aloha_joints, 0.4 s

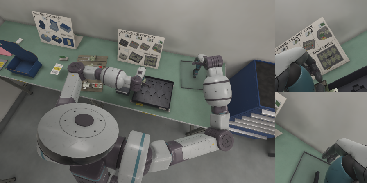R joints 81 63 -36 95 63 -79 21, 788 -484 238, 0 0 -100, 100 0 0, 119, tips 21 -14 152, 30 130 154, 6 130 155. L joints 100 24 -89 118 20 -98 94, 688 -80 113, 30 1 -95, -95 -9 -30, 0, tips 24 -43 133, 28 -70 135, 9 -55 81. Torso joints 452. Base. Camera 103 -201 1112, 39 11 -91, 25 -97 -1
[1.747, 0.415, -1.550, 2.060, 0.350, -1.710, 1.648, 0.00, 0.024, -0.043, 0.133, 0.028, -0.070, 0.135, 0.009, -0.055, 0.081, 1.421, 1.099, -0.628, 1.664, 1.092, -1.370, 0.364, 1.00, 0.021, -0.014, 0.152, 0.030, 0.130, 0.154, 0.006, 0.130, 0.155, 0.452, 0.000, 0.000, 0.000]

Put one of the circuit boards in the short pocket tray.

[1.717, 0.411, -1.571, 2.041, 0.311, -1.688, 1.661, 0.00, 0.025, -0.047, 0.131, 0.028, -0.067, 0.134, 0.009, -0.055, 0.081, 1.419, 1.100, -0.628, 1.664, 1.093, -1.369, 0.364, 1.00, 0.021, -0.014, 0.152, 0.030, 0.130, 0.154, 0.006, 0.130, 0.155, 0.453, 0.000, 0.000, 0.000]
